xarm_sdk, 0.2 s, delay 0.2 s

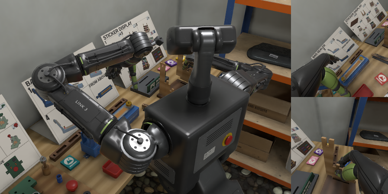R 474 -485 119, 51 3 -86, 9 -100 2, 1, tips 16 39 125, 24 54 126, 7 55 125, -10 42 56, -22 42 51. L 361 -4 304, 0 0 -100, -100 0 0, 96, tips 15 12 123, 21 -106 124, 4 -106 125, -13 -107 122, -28 -104 102. Base. Camera -399 578 946, 59 -53 -60, -67 -74 0
right.set_servo_cartesian([474.4, -484.9, 119.1, 178.4, -30.9, 6.1])
right.set_gripper_position(6)
right.move_thumb(15.7, 38.7, 124.8)
right.move_index(23.7, 54.0, 125.9)
right.move_middle(7.1, 54.6, 125.3)
right.move_ring(-10.0, 42.4, 56.1)
right.move_little(-21.8, 41.9, 51.0)
left.set_servo_cartesian([360.8, -3.8, 304.3, 179.9, 0.1, -90.0])
left.set_gripper_position(850)
left.move_thumb(15.0, 12.0, 123.1)
left.move_index(21.1, -105.6, 124.2)
left.move_middle(4.0, -106.2, 125.3)
left.move_ring(-12.6, -106.9, 121.5)
left.move_little(-28.1, -104.4, 102.2)
base.move(0.0, 0.0, 0.0)

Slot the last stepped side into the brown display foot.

right.set_servo_cartesian([472.9, -486.6, 104.8, 178.1, -31.1, 5.2])
right.set_gripper_position(0)
right.move_thumb(19.5, 58.4, 117.0)
right.move_index(21.7, 44.0, 121.8)
right.move_middle(6.0, 46.6, 121.3)
right.move_ring(-10.5, 41.9, 56.7)
right.move_little(-21.1, 41.0, 51.6)
left.set_servo_cartesian([360.9, -3.8, 304.3, 179.9, 0.1, -90.0])
base.move(-0.2, 0.0, 0.0)
